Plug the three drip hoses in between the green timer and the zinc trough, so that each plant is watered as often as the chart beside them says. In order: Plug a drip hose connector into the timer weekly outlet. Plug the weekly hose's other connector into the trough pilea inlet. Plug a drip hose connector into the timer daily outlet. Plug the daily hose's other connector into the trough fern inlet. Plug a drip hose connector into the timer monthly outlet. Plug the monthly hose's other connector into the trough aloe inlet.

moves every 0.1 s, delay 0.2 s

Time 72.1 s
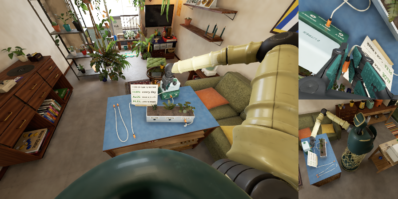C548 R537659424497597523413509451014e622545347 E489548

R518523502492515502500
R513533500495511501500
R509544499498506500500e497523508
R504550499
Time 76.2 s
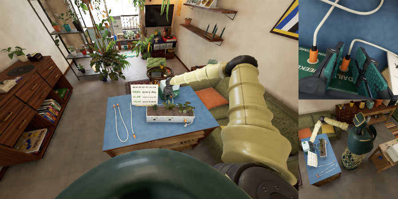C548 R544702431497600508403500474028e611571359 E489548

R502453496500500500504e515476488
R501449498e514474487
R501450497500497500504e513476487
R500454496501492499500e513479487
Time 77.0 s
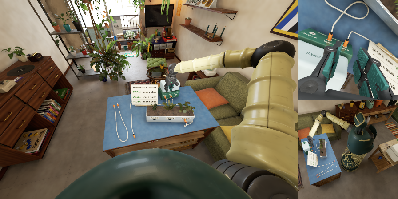C548 R544665427497599512408501461035e623552348 E489548

R481489476506483498500e505493494
R480495475504482498500e501494497
R478497475502482497503e497493500
R477497474501482497500e494494502
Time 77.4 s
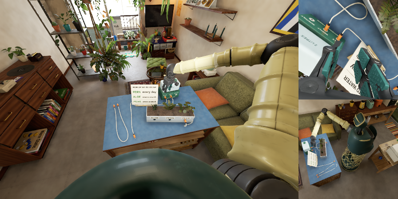C548 R537658417496598521422510439038e626546344 E489548

R478495475500482497500e494493502
R480495475500482497500e493493502
R480496476500482497504e492494503
R479498476500481497500e491495504
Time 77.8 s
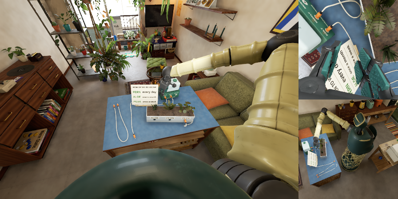C548 R527657406495597522442515420041e624543345 E489548

R479498477500481497500e491495504
R480497477501482497500e490494504
R481496477501482497500e489493504
R480496477500482497500e489493504
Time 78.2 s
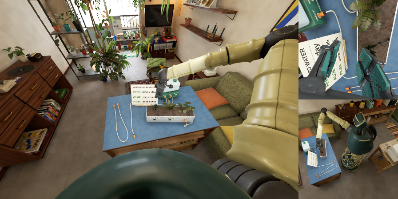C548 R518655396494598521468518407045e620540346 E489548

R480496477500482497504e489494504
R480496477501482497500e488493505
R481497478501481497500e487493505
R481498478501481497497e486494505
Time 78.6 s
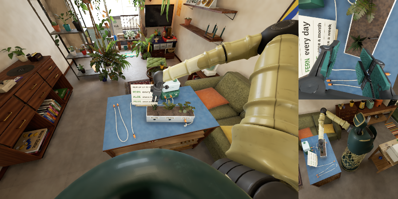C548 R510654386493598520496520402048e615537348 E489548

R482498478501482497500
R482497478500482498500
R482497478500482498500
R482498478501482497500e485495506
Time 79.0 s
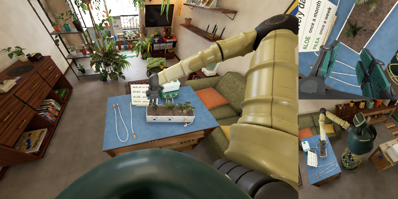C548 R502653376492598520525521405046e608533350 E489548

R481497478501481497500
R481497478501482498500
R481498477501482498500
R480499476501482498500e479495506
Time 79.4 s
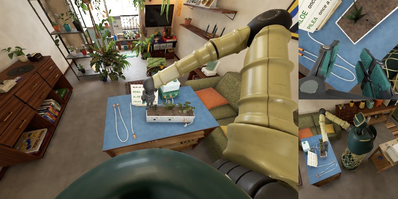C548 R495652367490598519548521415046e601530353 E489548

R480503477502482498500e477499508
R481509478502481498500e475501509
R483515480501481497500e474504510
R486519483501482497500e475508511
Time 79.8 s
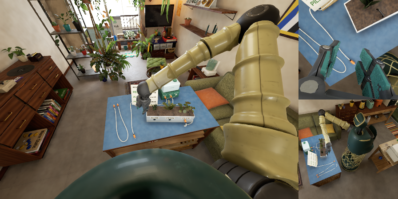C548 R485653356488598518573521435046e592528355 E489548

R488522485502482498500e477511511
R490525487502482498500e478512511
R491526489502482498500e477513510
R491527489502482498500e476514510
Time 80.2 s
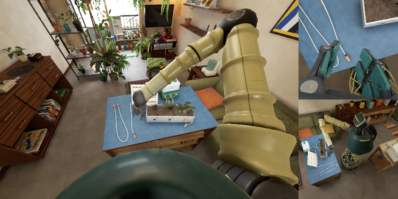C548 R479661349488598517589519459046e580531360 E489548

R490528488502482497500e475516511
R490529488502482497500
R491529488501482497500
R491529489500482497500
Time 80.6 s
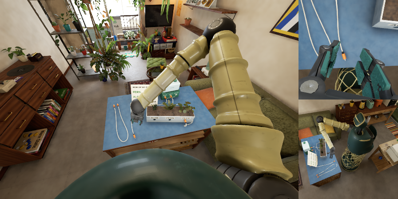C548 R475674344487598517598515486046e569538365 E489548

R491529489499482496500e470515506
R491530488498482495500e467515505
R492530487498483496500e468515504
R492527488499485497500e471515503
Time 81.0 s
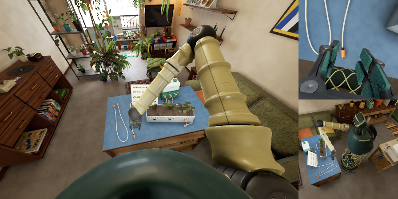C548 R471687339489599513599510514046e555544368 E489548

R493523491499488498500e478513503
R495517494500492499500e485514502
R496510496500496500500
R498504498500499500500
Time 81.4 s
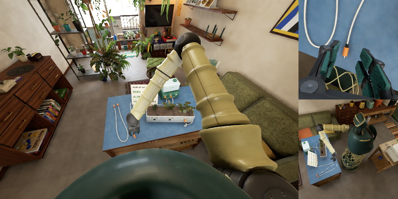C548 R467699334491599509594506534046e542551370 E489548

hold
hold
R498506502497499498491
R496512505494498495483
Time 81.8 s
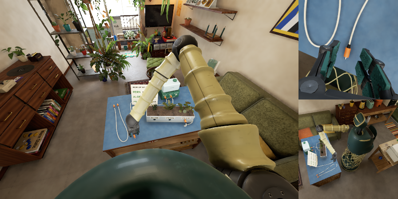C548 R467701334491599509593505536046e540553370 E489548

R495515506492497493500
R494515506492497493500
R497514504494498495500
R500513503496499497500
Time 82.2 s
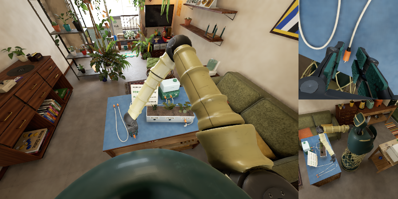C548 R465706336498600499592502539029e533553369 E489548

R500513501498499498500
R499513500e497514502
R499510500500500500500
R500506500
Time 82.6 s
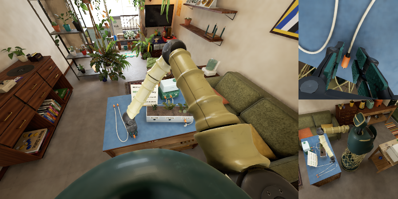C548 R464712336503600494591500541029e528557369 E488548

hold
hold
hold
R500502500500500500490
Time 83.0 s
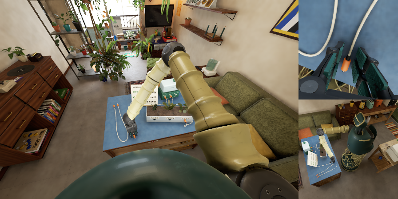C548 R464714337503600494592500540029e528560370 E488548

R500502500500500500490
R500502499499500500475
hold
hold
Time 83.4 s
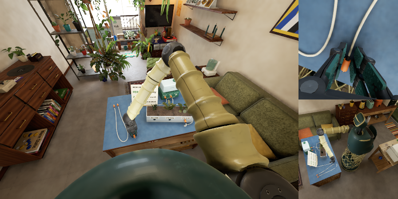C548 R464714337503600494591500540016e528560370 E489548

hold
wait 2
R505496491
R510491482500501500500
R511487478501504500500e504489499
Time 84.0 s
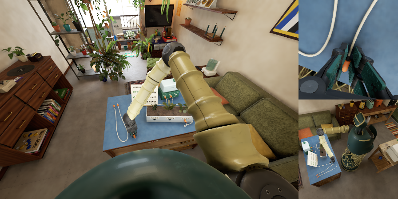C548 R464714337503600494592500540014e528560370 E489548

R511486478501508499500e507492500
R511489483502513500500e510495501
R510492487503517502500e517502503
R510493489504518504500e522507504
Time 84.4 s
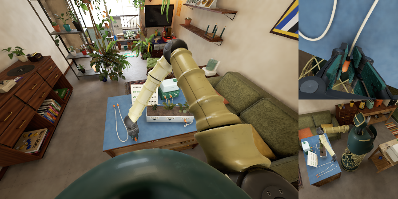C548 R469709328502600495594500534014e530556370 E489548

R511494491505517504500e526512505
R511494493505517505500e531517505
R511495494505517506500e532520504
R512496495505517506500e535522504
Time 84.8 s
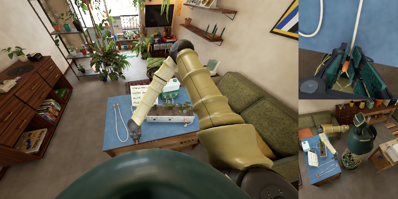C548 R474706323497600501600503509014e539559371 E489548

R512495496505516506500e536522503
R512495498505516506500e535523501
R513495498504517506500e537523500
R513496499503517506500
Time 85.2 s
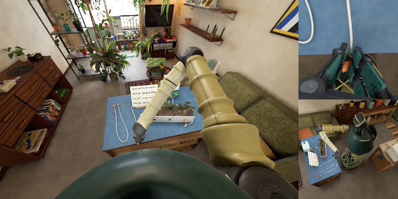C548 R479704321489599510598512484014e555567373 E489548

R513497501503517506500
R514498501502518506500
R513497502500518505500
R513497501498517503500
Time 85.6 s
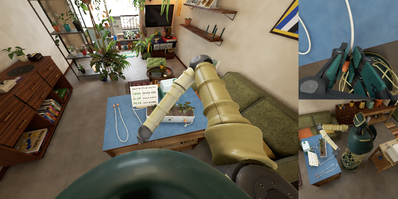C548 R484702321484597519589522460014e570577372 E489548

R512498501496516501500e526511494
R512498501495516500500e524508494
R512497501494516500500
R512497502494517499500
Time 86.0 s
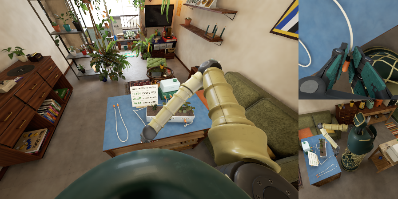C548 R490701322485597520574525437014e584583370 E489548

R512498502494517499500
R512498502495517500500
R512498502496517500500e521504493
R512498502496517499500e520505493
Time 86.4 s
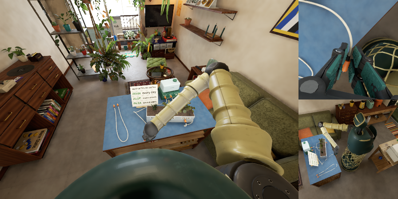C548 R496699323490598515555518418014e592584367 E489548

R512498503496517499500e519505492
R512499502497517500500e521505492
R513499502497517500500e521505491
R512498504498518500500e520505491
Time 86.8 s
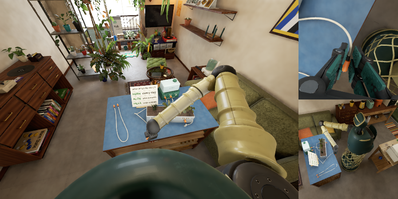C548 R501699324494599511532512406014e601586364 E489548

R512499505498518500500
R512500504498518501500
R512499504499518501500
R512499505499518501500
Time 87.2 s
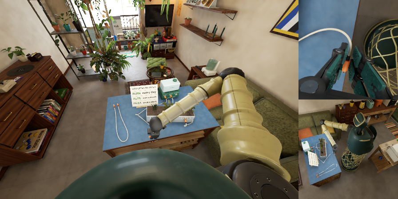C548 R507698325496600508505509400014e610588359 E488548

R511500505499518501500e521506488
R512500505500518501500e520507487
R513500506500518501500e519505487
R512500507500518501500e518506487
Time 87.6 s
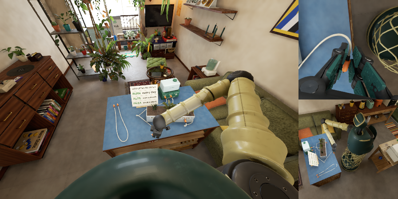C548 R512698327496600507477506403014e619590354 E489548

R511501506500518501500
R512502506501518501500
R512501507501518502500
R512501507501518502500
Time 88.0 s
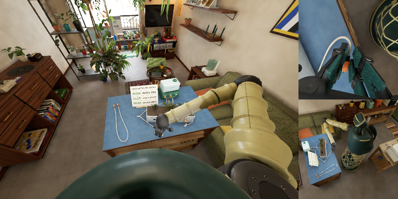C548 R517698330497600508454506411014e627592349 E489548

R511501507501518501500
R511502508501518501500e514505488
R511502508500518501500e514506487
R512502508500518501500e513506487
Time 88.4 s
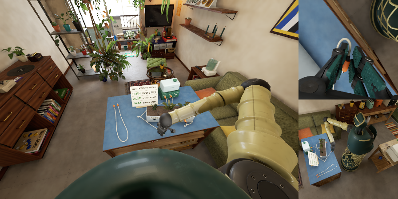C548 R523699333497599511428505430014e634594343 E489548

R512503507500517501500
R512503508499518501500
R511502509498518501500
R512502509498518501500
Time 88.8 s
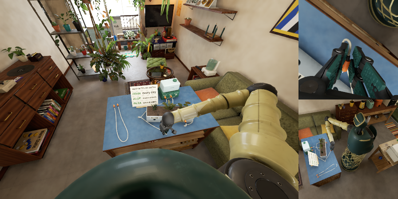C548 R529700337498599511412504452014e640596337 E489548

R513503509498518501500
R514503509498518501500
R514502510498518501500
R516503511499514500500e512501487
